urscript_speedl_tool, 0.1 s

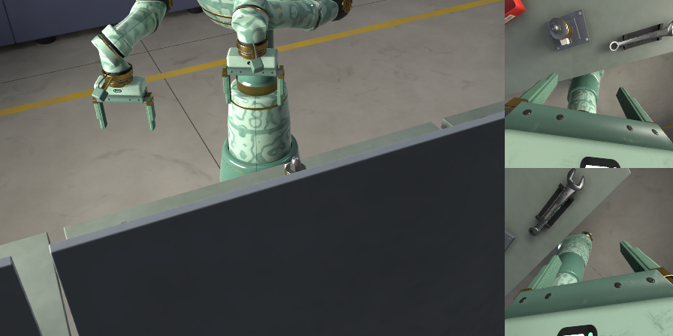R -332 837 1253, 0 100 0, -99 0 11, 110. L -23 776 1252, 0 100 0, -99 0 11, 110. Base. Camera 1927, -2 62 79, 100 4 0

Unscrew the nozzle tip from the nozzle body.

speedl(in_tool([0.000, 0.000, 0.000, 0.00, 0.00, 0.00]), a=5) # right
rq_move(0) # right
speedl(in_tool([0.000, 0.000, 0.000, 0.00, 0.00, 0.00]), a=5) # left
rq_move(0) # left
set_base([0.107, 0.044, -0.50])
